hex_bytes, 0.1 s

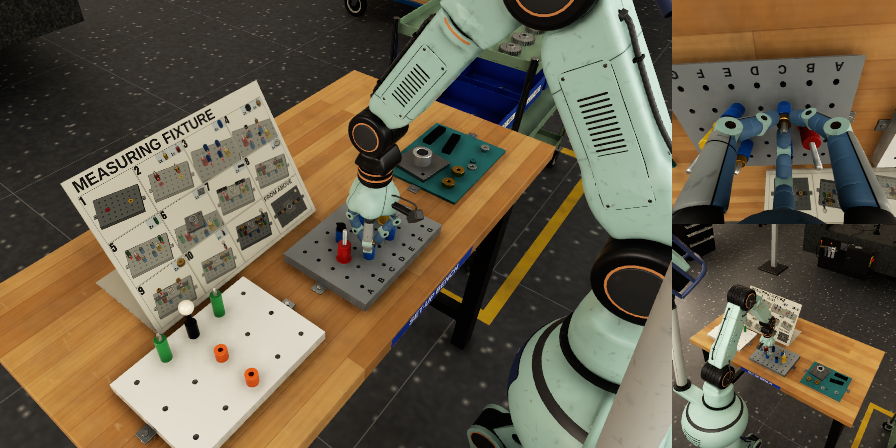R 74 712 713, 0 100 0, -95 0 -32, 13, tips 0 -15 146, 13 8 146, -12 7 146. Base. Camera 1619, 1 69 73, 100 -1 0

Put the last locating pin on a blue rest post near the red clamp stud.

8008007F2800800800E2E8007F180281080E8017E47FF801800800800
